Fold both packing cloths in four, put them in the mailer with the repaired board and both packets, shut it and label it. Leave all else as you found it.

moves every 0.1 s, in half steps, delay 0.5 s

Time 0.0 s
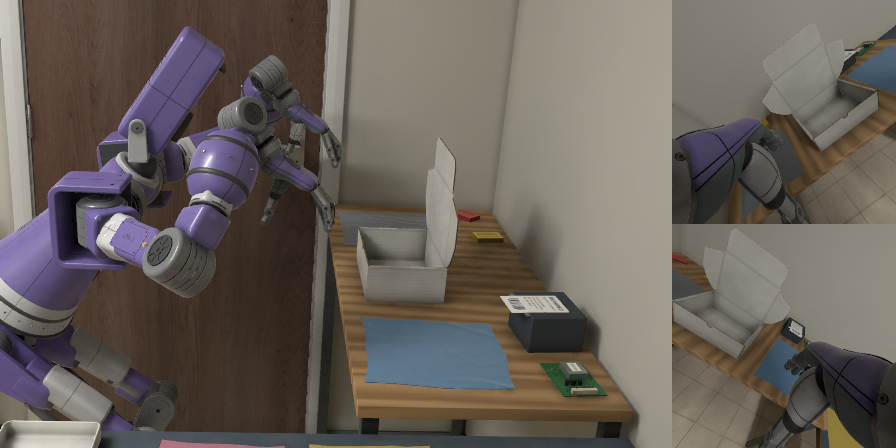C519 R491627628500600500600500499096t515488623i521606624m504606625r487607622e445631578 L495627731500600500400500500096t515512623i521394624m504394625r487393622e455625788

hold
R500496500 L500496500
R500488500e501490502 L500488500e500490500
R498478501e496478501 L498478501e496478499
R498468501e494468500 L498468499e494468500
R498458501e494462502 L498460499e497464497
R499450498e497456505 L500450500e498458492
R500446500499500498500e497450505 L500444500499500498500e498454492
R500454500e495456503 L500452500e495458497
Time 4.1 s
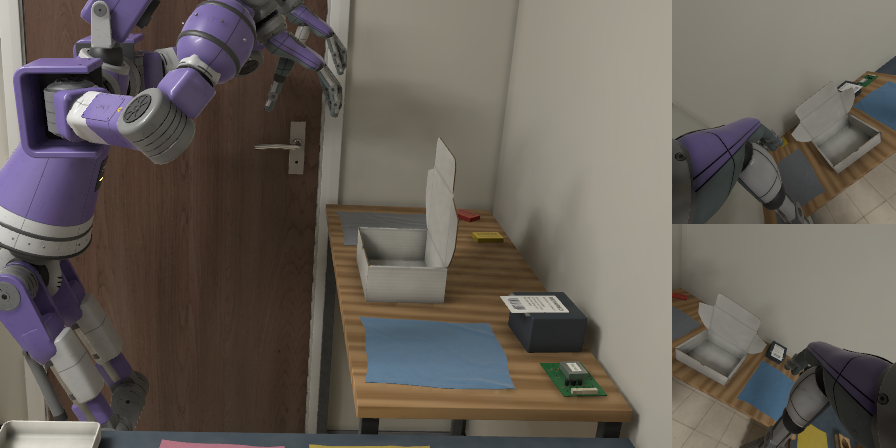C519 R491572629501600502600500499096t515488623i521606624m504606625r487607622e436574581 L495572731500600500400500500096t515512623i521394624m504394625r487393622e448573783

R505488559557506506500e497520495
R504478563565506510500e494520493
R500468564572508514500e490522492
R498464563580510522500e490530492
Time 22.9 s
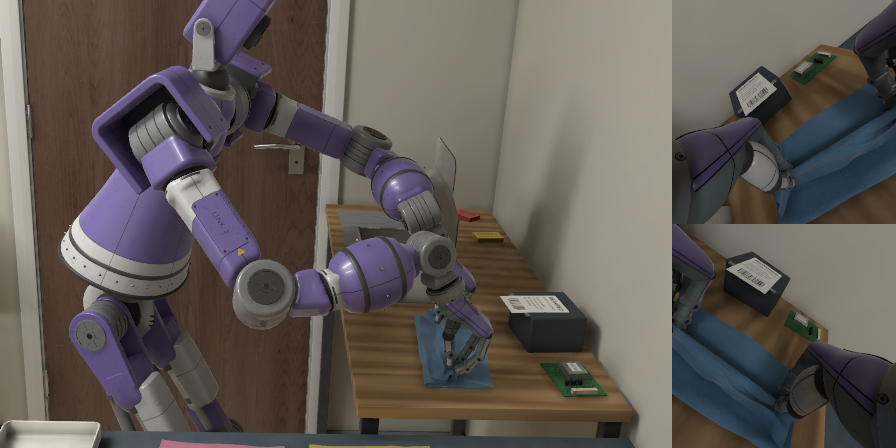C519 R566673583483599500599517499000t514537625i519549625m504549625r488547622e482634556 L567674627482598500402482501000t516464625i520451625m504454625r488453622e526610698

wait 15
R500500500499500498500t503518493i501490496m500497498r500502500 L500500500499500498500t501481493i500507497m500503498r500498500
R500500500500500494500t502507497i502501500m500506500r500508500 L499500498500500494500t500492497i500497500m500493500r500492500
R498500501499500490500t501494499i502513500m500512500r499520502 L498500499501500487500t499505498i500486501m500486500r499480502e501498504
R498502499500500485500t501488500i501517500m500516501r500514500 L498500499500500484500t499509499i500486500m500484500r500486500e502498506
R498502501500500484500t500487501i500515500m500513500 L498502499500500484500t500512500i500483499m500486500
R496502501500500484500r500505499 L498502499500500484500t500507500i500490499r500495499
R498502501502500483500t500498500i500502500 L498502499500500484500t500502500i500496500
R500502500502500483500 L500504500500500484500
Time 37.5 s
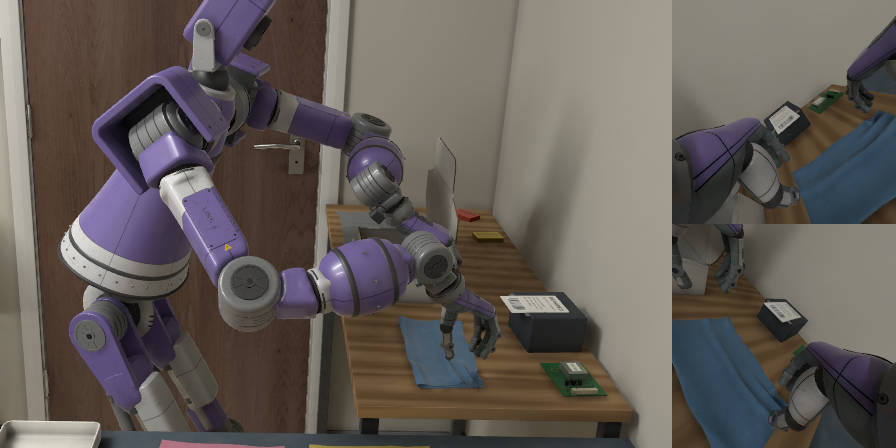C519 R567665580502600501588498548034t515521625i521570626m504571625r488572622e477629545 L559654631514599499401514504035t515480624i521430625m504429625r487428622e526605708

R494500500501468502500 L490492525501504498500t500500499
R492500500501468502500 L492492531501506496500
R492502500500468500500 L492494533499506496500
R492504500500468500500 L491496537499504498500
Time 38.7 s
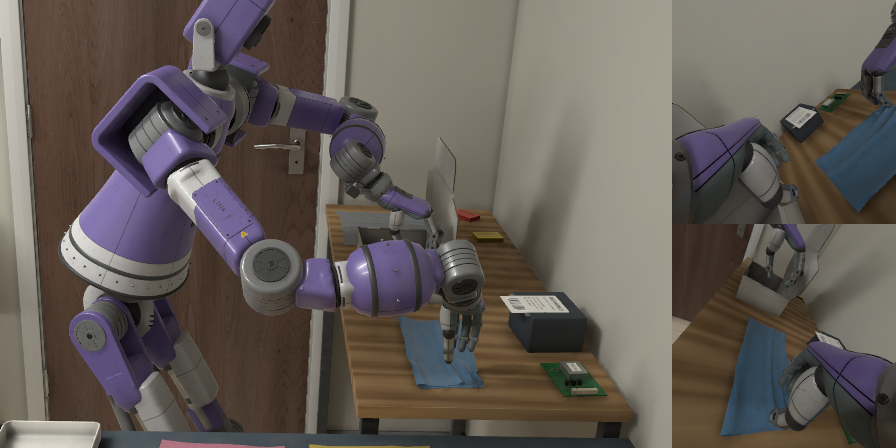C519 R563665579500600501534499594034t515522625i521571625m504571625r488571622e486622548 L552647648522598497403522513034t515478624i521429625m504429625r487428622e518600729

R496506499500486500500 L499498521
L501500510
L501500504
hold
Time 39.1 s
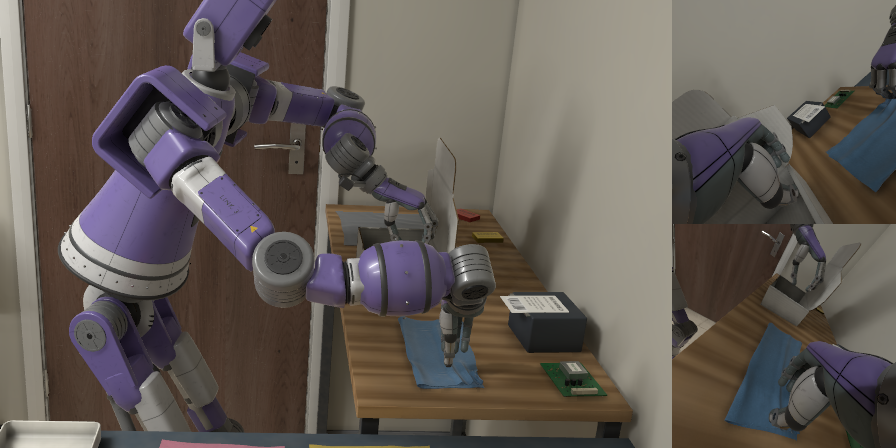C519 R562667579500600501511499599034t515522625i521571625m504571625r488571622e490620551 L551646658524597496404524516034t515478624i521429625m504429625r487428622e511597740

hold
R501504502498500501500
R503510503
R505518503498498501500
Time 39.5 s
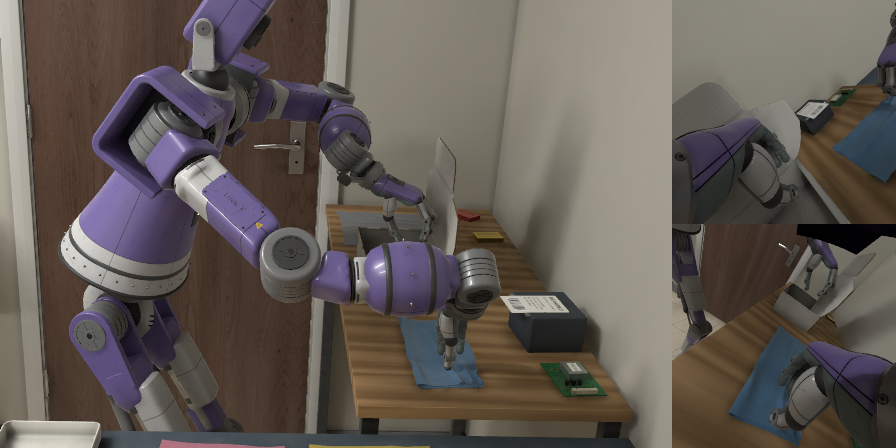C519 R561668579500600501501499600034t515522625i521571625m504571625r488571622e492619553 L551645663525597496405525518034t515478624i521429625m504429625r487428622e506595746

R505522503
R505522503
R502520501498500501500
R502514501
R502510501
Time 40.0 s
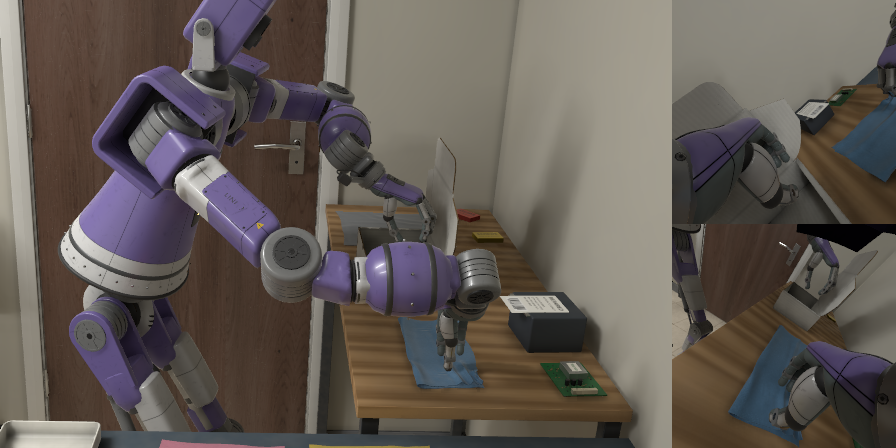C519 R561669579500600500501500600034t515522625i521571625m504571625r488571622e492619553 L551645664525597496405525518034t515478624i521429625m504429625r487428622e506595746

R502504501500498500500
hold
R500500500
hold
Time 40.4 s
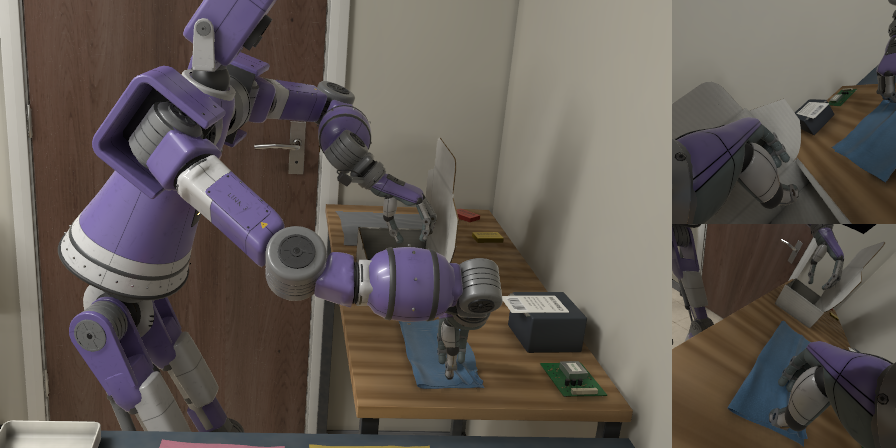C519 R562674579500600499500501600034t515522625i521571625m504571625r488571622e494620556 L551645663525597496405525518034t515478624i521429625m504429625r487428622e506595746

hold
hold
hold
R500504500
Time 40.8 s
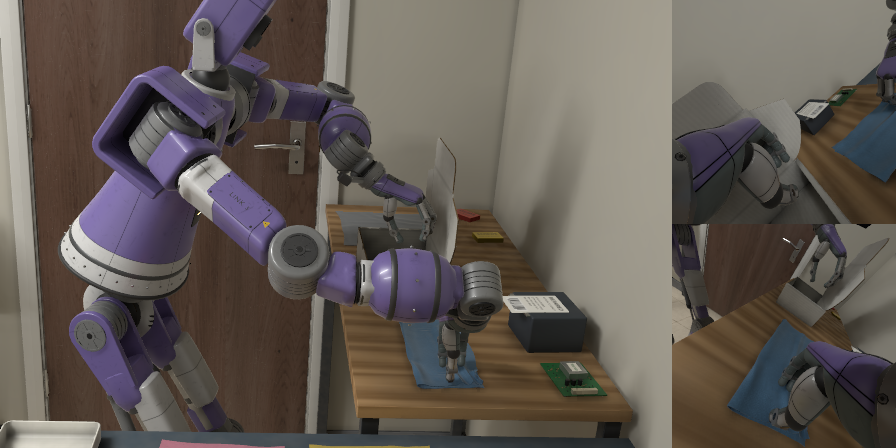C519 R562675580500600499499501600034t515522625i521571625m504571625r488571622e495620557 L551645663525597496405525518034t515478624i521429625m504429625r487428622e506595746

R500506500
R500508500
R500508500
R500508500
R500506500
R500508500
hold
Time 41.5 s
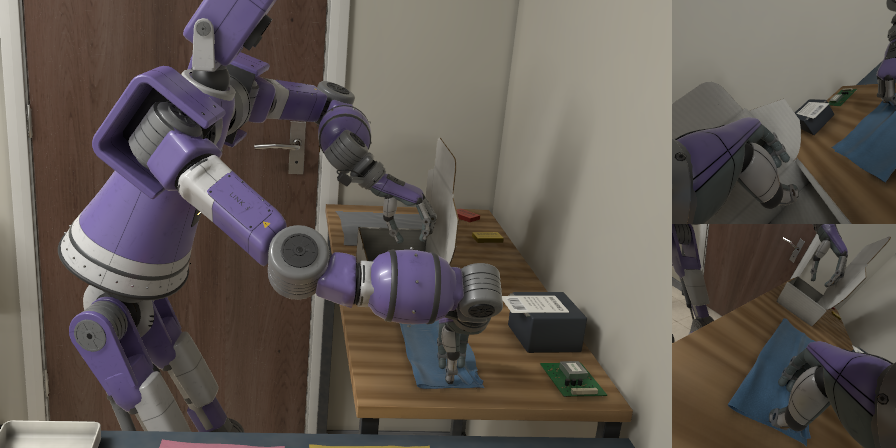C519 R562676580500600499499501600034t515522625i521571625m504571625r488571622e495620557 L551645663525597496405525518034t515478624i521429625m504429625r487428622e506595746

Rt500501499
hold
hold
Rt499501500
Rt500504500i500496500m500496500r500494500
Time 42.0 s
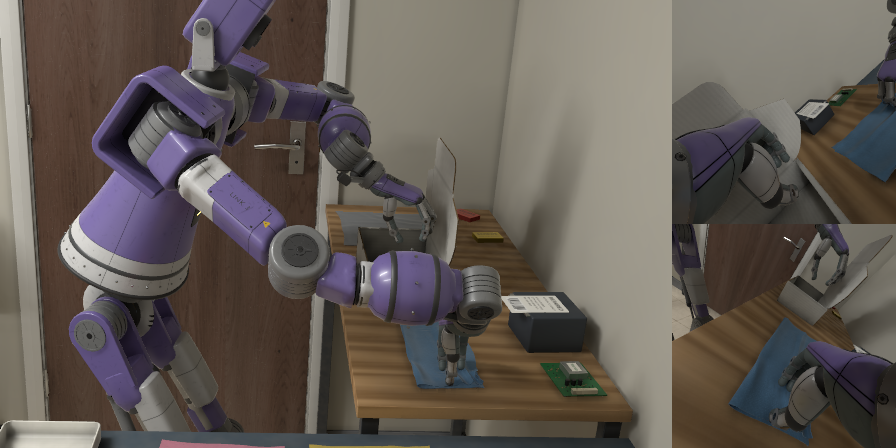C519 R563677580500600499499501600034t515522625i521571625m504571625r488571622e495620558 L551645664525597496405525518034t515478624i521429625m504429625r487428622e506595746

hold
Ri500496500m500495500r500494500
Rt500503500i500496500m500496500r500494500
Rt500503500i500496500m500496500r500494500
Rt500503500i500496500m500496500r500494500
Rt500504500i500496500m500496500r500494500
Rt500504500i500496500m500496500r500494500
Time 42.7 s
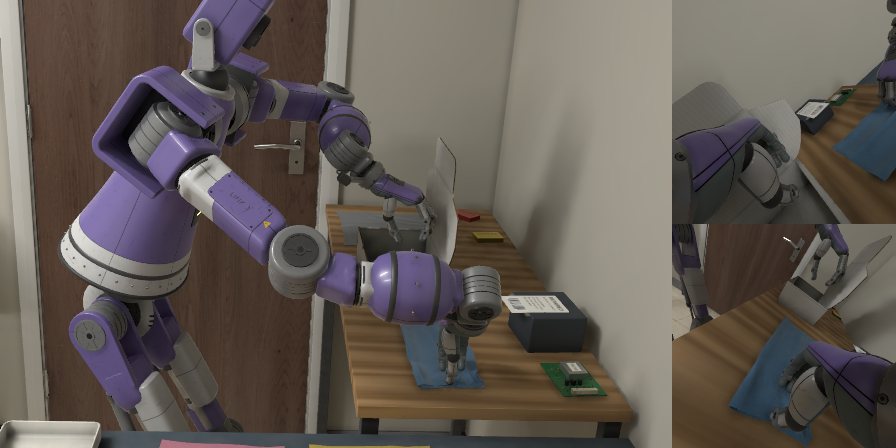C519 R563677580500600499499501600029t515524624i521568625m504568625r488567622e495620558 L551645664525597496405525518034t515478624i521429625m504429625r487428622e506595746

R498506499t500505500i500496500m500495500r500494499
Rt500505500i500496500m500495500r500494499
Rt500505500i500496500m500495500r500494500
Rt500505500i500495500m500495500
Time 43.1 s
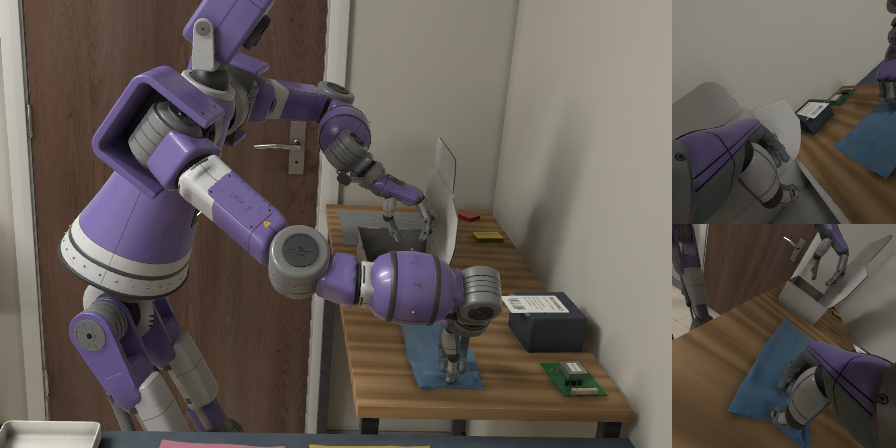C519 R563677580500600499499501600023t515526624i521564625m504563625r488560622e495620558 L551645664525597496405525518034t515478624i521429625m504429625r487428622e506595746

Rt500506500i500495500m500495500r500497500
Rt500506500i500495500m500495500
Rt500507500i500494500m500495500
Rt500508499i500494499m500495500
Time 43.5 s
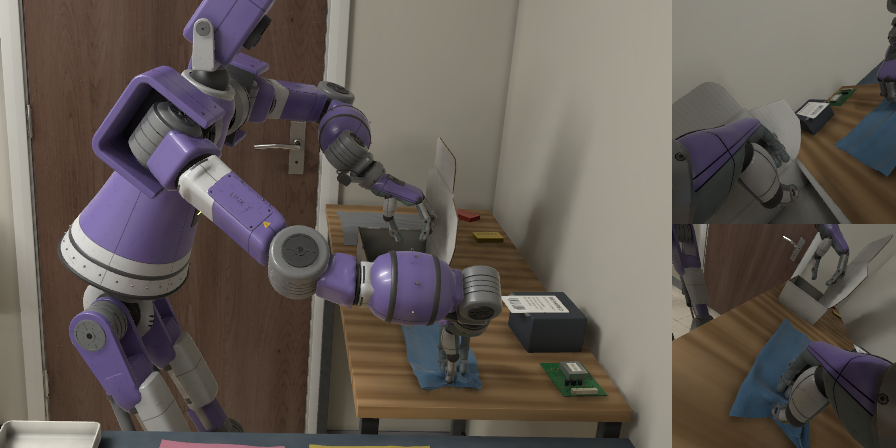C519 R563677579500600499499501600014t515529624i521559625m504558625r487552621e495620558 L551645664525597496405525518034t515478624i521429625m504429625r487428622e506595746

Rt500504499m500498500
Rt501509498i499496499m500498499
Rt501514496i499494498m500497498
Rt502516495i499493497m500496498
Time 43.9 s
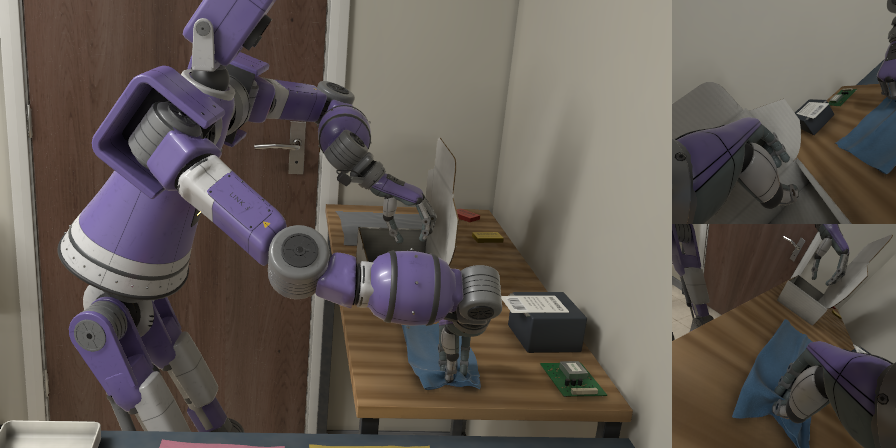C519 R562676579500600499499501600004t515533625i521553626m504552625r487547622e495620558 L551645664525597496405525518034t515478624i521429625m504429625r487428622e506595746

hold
hold
hold
hold
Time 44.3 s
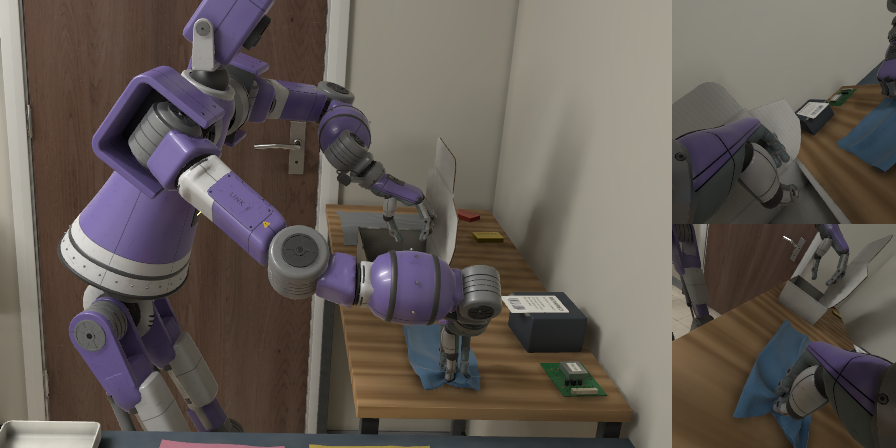C519 R563676579500600499499501600000t515535625i521550626m504549626r487547622e495620558 L551645664525597496405525518034t515478624i521429625m504429625r487428622e506595746

hold
hold
R501498502t502517495i499491497m501496498
R501490502t502521493i499489496m501495497
R501474504502500499500i499488495m501494497
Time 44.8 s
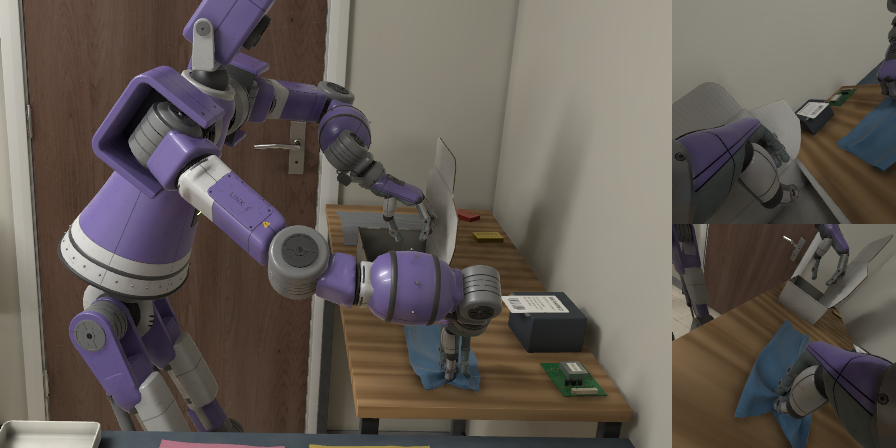C519 R563676579500600499499501600000t515537625i521551626m504549626r487547622e495620558 L551645664525597496405525518034t515478624i521429625m504429625r487428622e506595746

R500462508t502521492
R499458513i498488495
R500460516498502501500
R499462521496502501500
R498464525496500501500
R499470529496500501500
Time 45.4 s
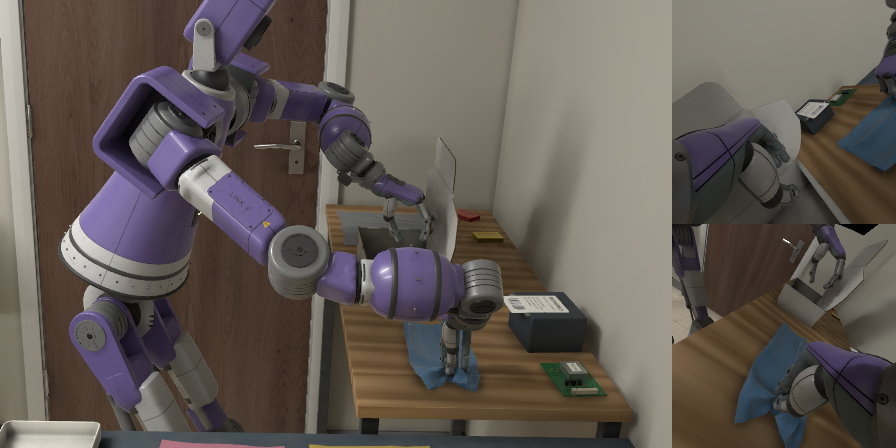C519 R563673580500600499499501600000t515537625i522550626m505548626r487547622e495620557 L551645663525597496405525518034t515478624i521429625m504429625r487428622e506595746

R499476535494500500500
R500480539494500500500
R502484541494500500500
R501488543492500500500
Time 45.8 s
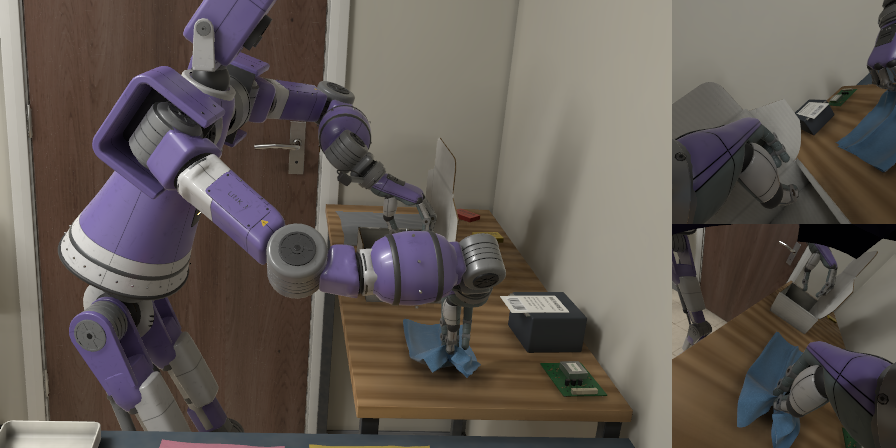C519 R563664584500600497500503600000t515538625i522551626m505549626r487547622e494618555 L551645663525597496405525518034t515478624i521429625m504429625r487428622e506595746

R500492546492498500500
R500496546492498500500
R500500546492500500500
R502506545492500500500
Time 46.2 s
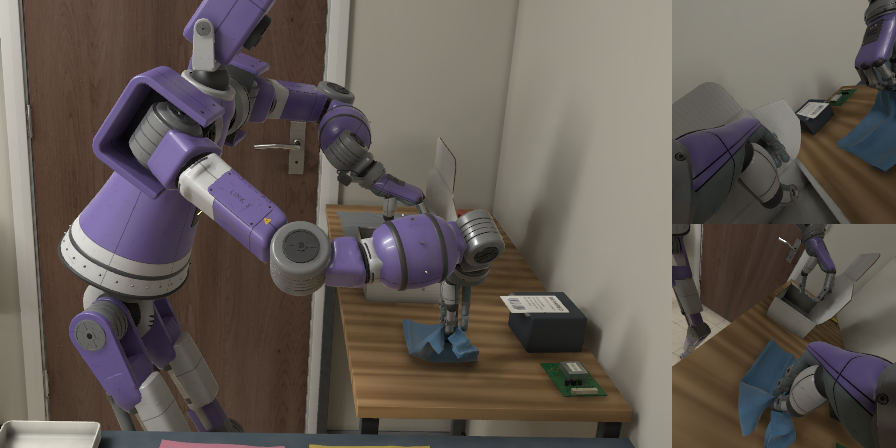C519 R563659591500600493500507600000t515538625i522551626m505549626r487547622e496618556 L551645664525597496405525518034t515478624i521429625m504429625r487428622e506595746

R501512543492500500500
R502516539492500500500
R500522539491500498500
R499524537491500498500
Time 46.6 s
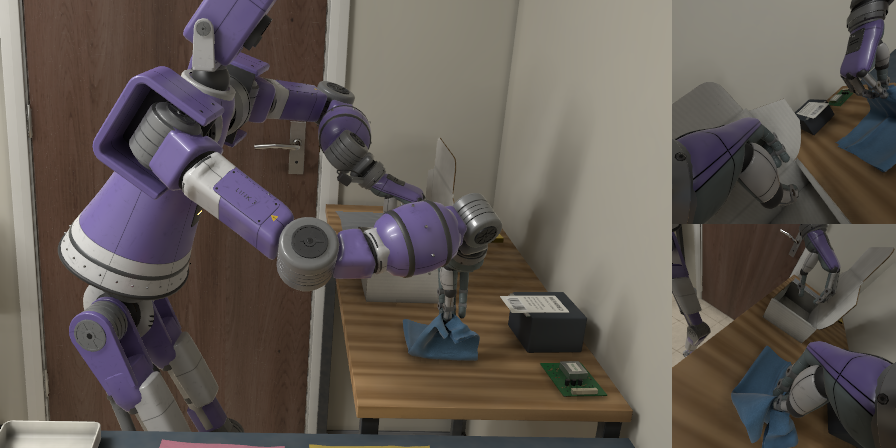C519 R563657601500599487499513599000t515538625i522551626m505549626r487547622e498617561 L551645663525597496405525518034t515478624i521429625m504429625r487428622e506595746

R497528536490500501500
R498530533492500500500
R498532532494500500500
R498530525494500500500
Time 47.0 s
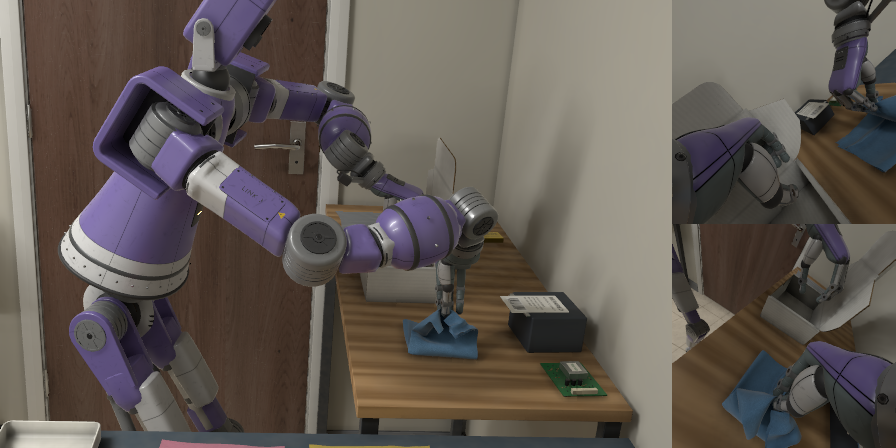C519 R563660609500598480499520598000t515538625i522551626m505548626r487547622e501618566 L551645664525597496405525518034t515478624i521429625m504429625r487428622e506595746

R499526521494500500500
R500522515496500499500
R501518510498500499500
hold
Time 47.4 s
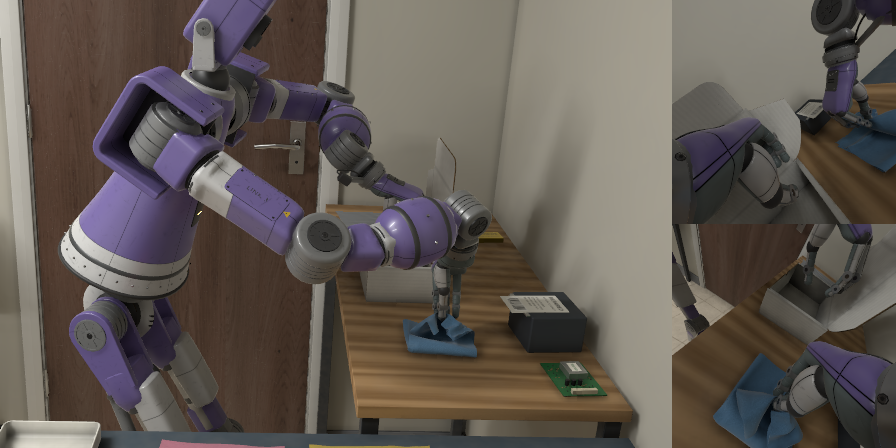C519 R563666617500597474499526597000t515538625i522551626m505548626r487547622e502619572 L551645664525597496405525518034t515478624i521429625m504429625r487428622e506595746

hold
hold
hold
R500490494
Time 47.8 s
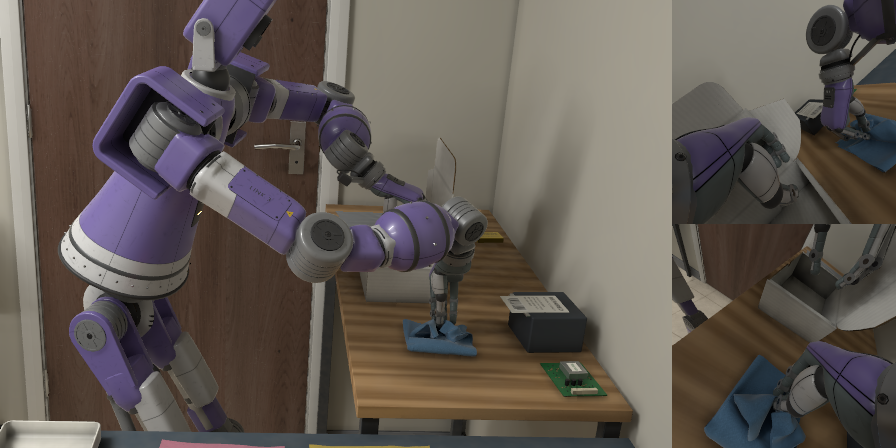C519 R563671621500595470499530595000t515538625i522551626m505548626r487547622e503621577 L551645664525597496405525518034t515478624i521429625m504429625r487428622e506595746

R501478487502500501500
R503462479506500500500
R503452470508500500500e501482465
R503450458511500501500
R501456450513500501500
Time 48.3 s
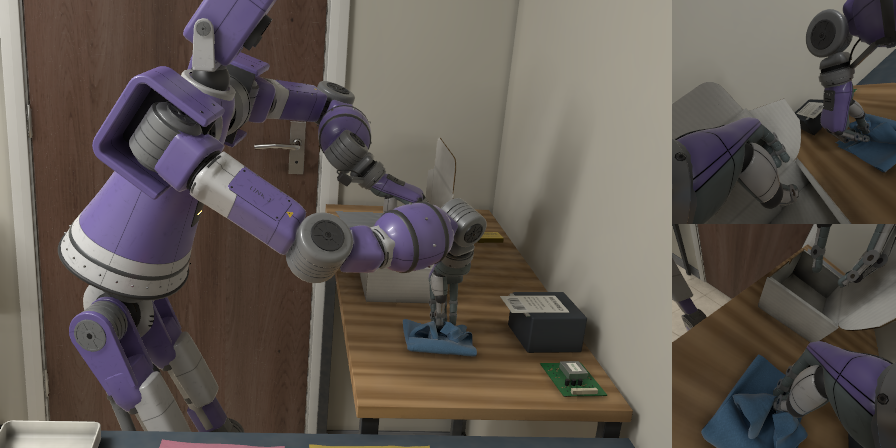C519 R563672621501595470499530595000t515538625i522551626m505548626r487547622e503621577 L551645663525597496405525518034t515478624i521429625m504429625r487428622e506595746

R500464444515500500500
R500470438515500500500
R500480436515500500500
R498490436513500501500
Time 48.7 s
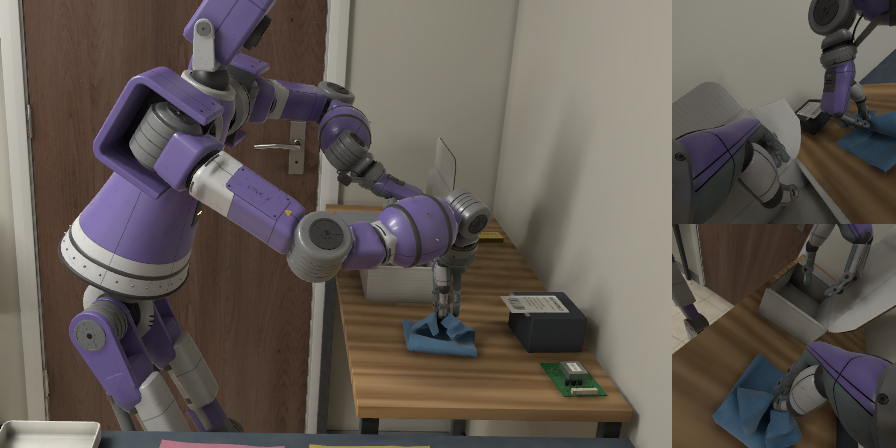C519 R563663616500597474499526597000t515538625i522551626m505548626r487547622e503619573 L551645664525597496405525518034t515478624i521429625m504429625r487428622e506595746

R498502436513500503500
R500512436513500503500
R500522438515500500500
R500526444512500499500
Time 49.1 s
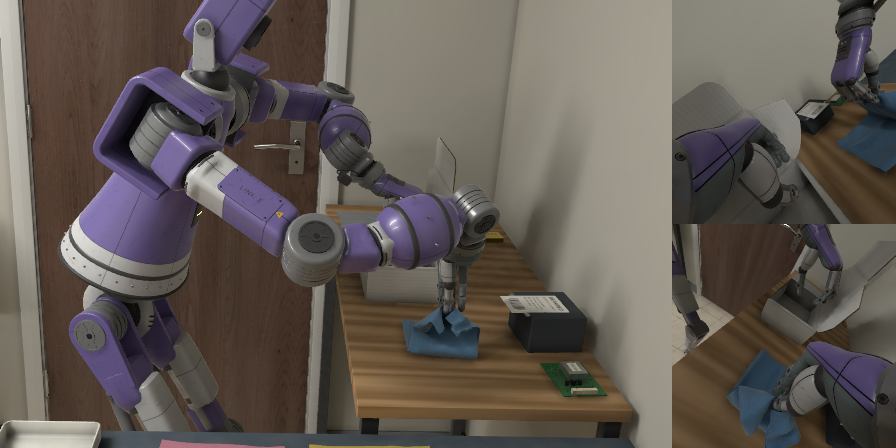C519 R563656604501599485499515599000t515538625i522551626m505549626r487547622e500617563 L551645664525597496405525518034t515478624i521429625m504429625r487428622e506596746

R499534449510502499500
R499540457508500500500
R499546465506500500500
R500540475
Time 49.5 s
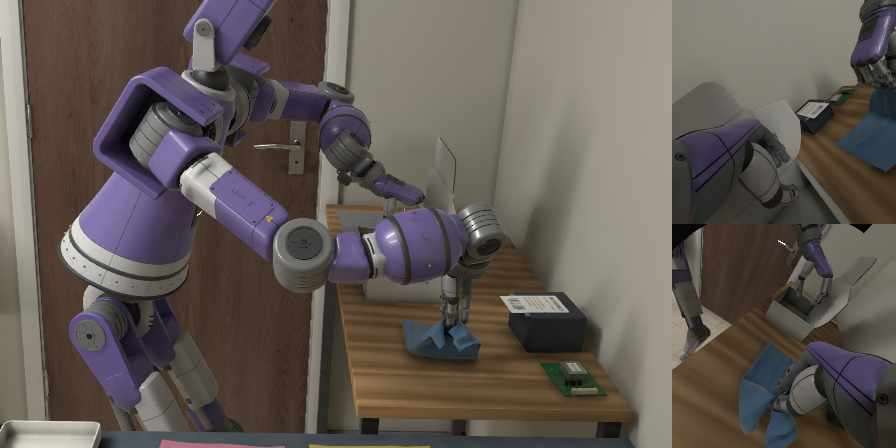C519 R563657591500600495499505600000t515538625i522551626m505549626r487547622e497617557 L551645664525597496405525518034t515478624i521429625m504429625r487428622e506596746

R500532484502500499500
R500522492
R501512498
hold
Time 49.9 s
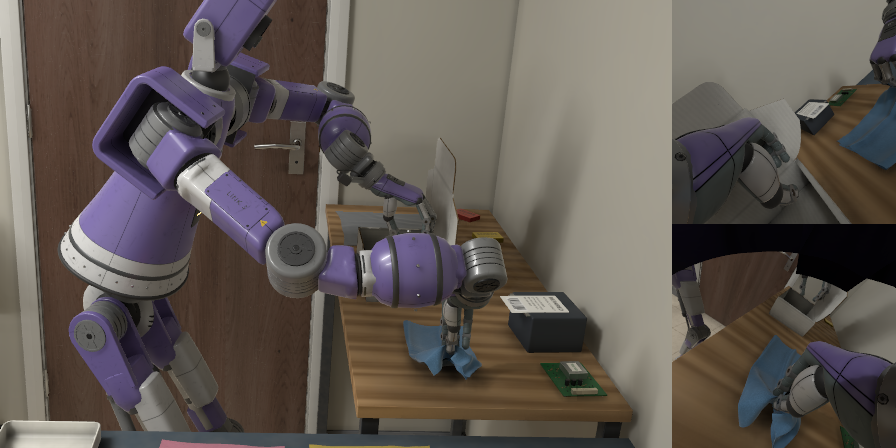C519 R562665580500600503499497600000t515538625i522551626m505549626r487547622e494618554 L551645663525597496405525518034t515478624i521429625m504429625r487428622e506596746

hold
hold
hold
Rt501517494i498491497m500497498r500502500
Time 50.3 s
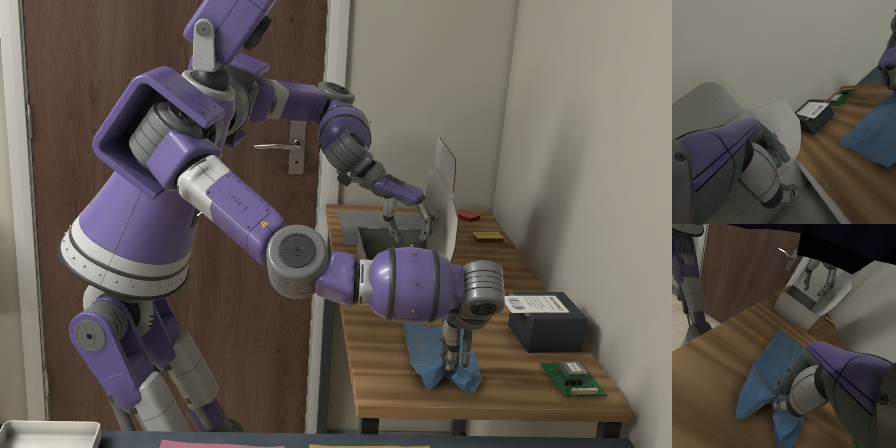C519 R562671578500600505499495600000t515538625i522551626m505549626r487547622e494619556 L551645663525597496405525518034t515478624i521429625m504429625r487428622e506596746

Rt500503497i499504500m499508500r500508500
Rt500488499i500517500m499520500r499520502
Rt500481500i499522500m499525501r500521501
Rt500481501i499518500m500516500r501514499
Rt500491500i499509499m500507499r501509499
Rr500506499
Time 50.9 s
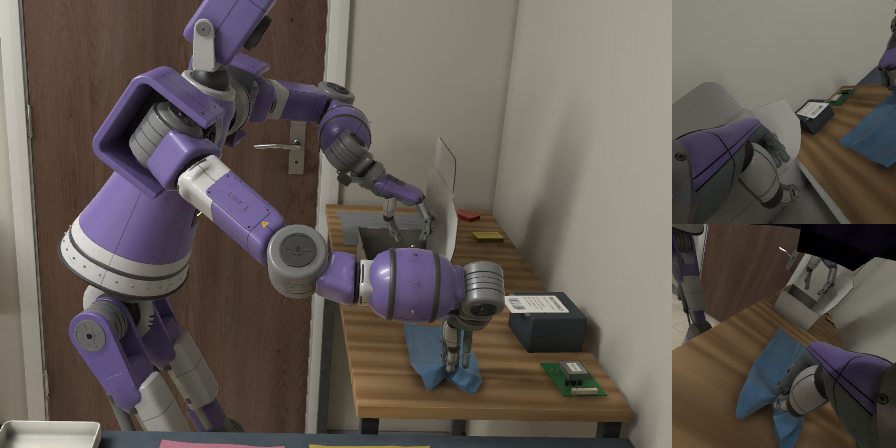C519 R563671577500600504500496600000t515538625i522551626m505549626r487548621e495619556 L551645663525597496405525518034t515478624i521429625m504429625r487428622e506596746

hold
hold
hold
hold
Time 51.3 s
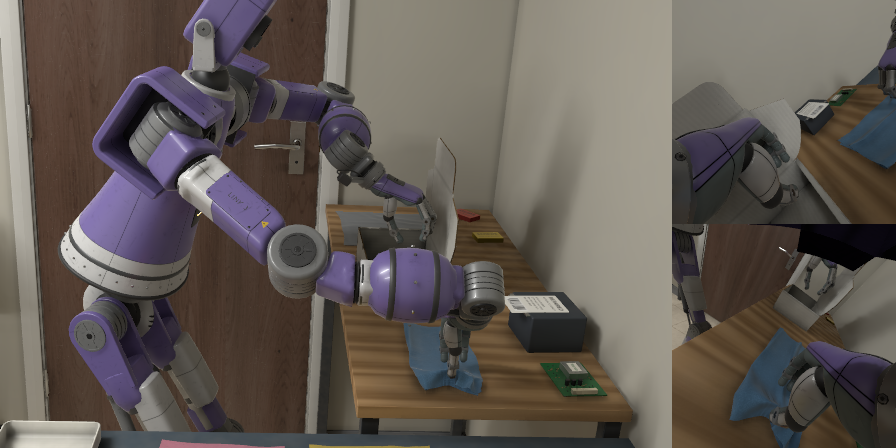C519 R563671577500600504500496600037t515521624i521573626m504573626r488570622e495619556 L551645663525597496405525518034t515478624i521429625m504429625r487428622e506596746

hold
R501496502
R499486504
R500480515498500501500
R499480529496500501500
R499488544496502501500
R499498550496502501500
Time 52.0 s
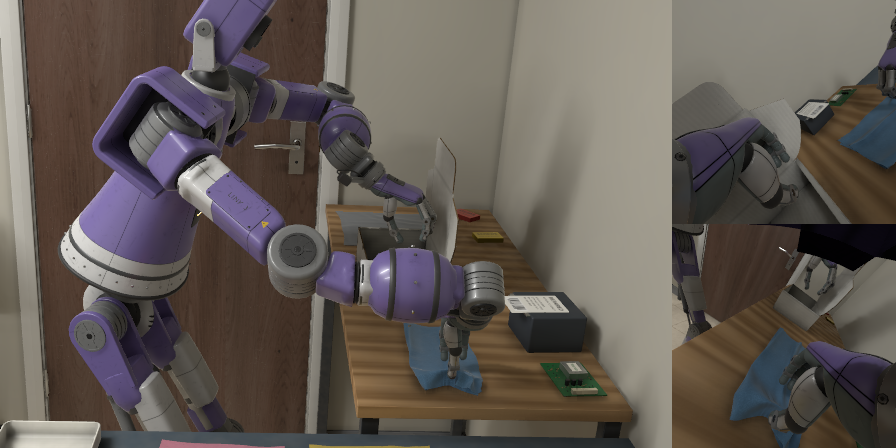C519 R563671577500600504500496600039t515520624i521574625m504574625r487575621e495619556 L551645663525597496405525518034t515478624i521429625m504429625r487428622e506596746

R499504552
R501508551498502499500
R500514546
R499524529
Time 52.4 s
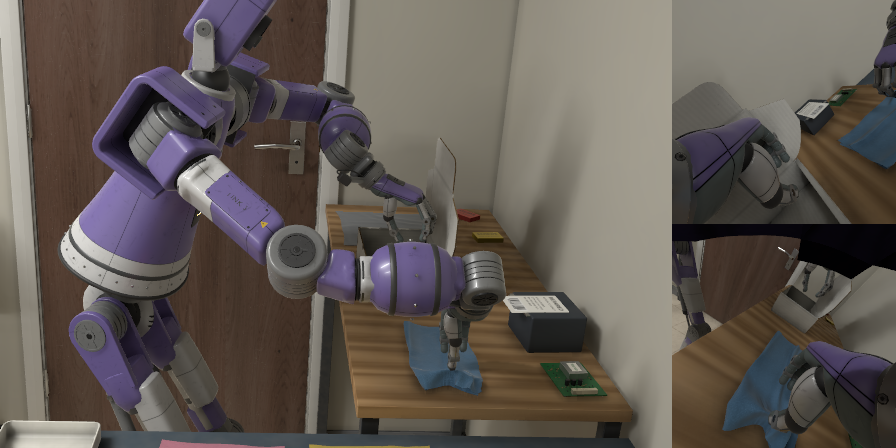C519 R563668581500600503500497600039t515520624i521574625m504574625r487575621e494619556 L551645663525597496405525518034t515478624i521429625m504429625r487428622e506596746

R499526519500500500500
R499522513
R502514506
R500506500
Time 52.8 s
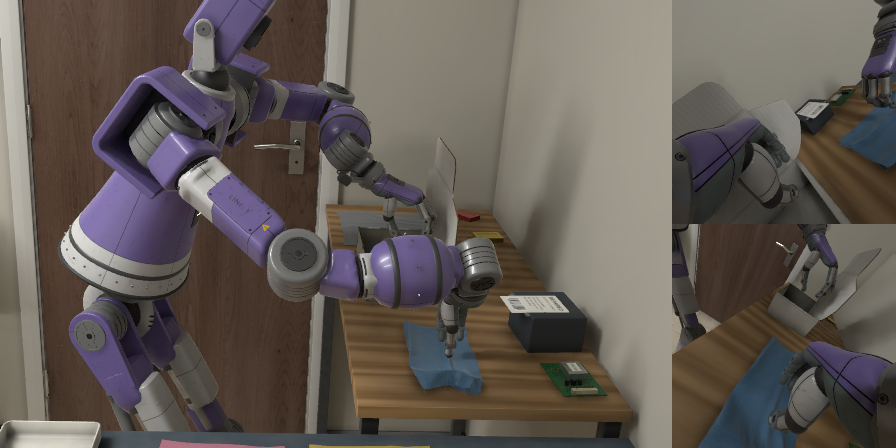C519 R563668591500600500501500600039t515520624i521574625m504574625r487575621e494622559 L551645663525597496405525518034t515478624i521429625m504429625r487428622e506596746

hold
hold
hold
R500504500
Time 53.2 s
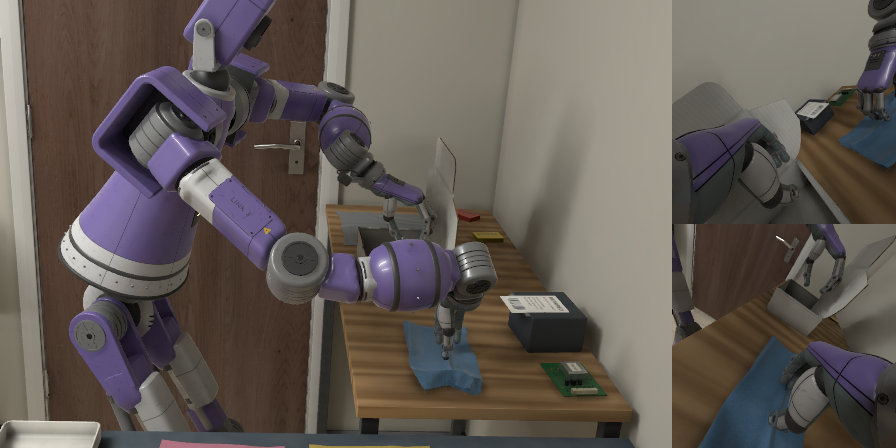C519 R562673596500600500501500600039t515520624i521574625m504574625r487575621e494624561 L551645663525597496405525518034t515478624i521429625m504429625r487428622e506596746

R500512500
R500516500
R500512500
R500508500
R500506500
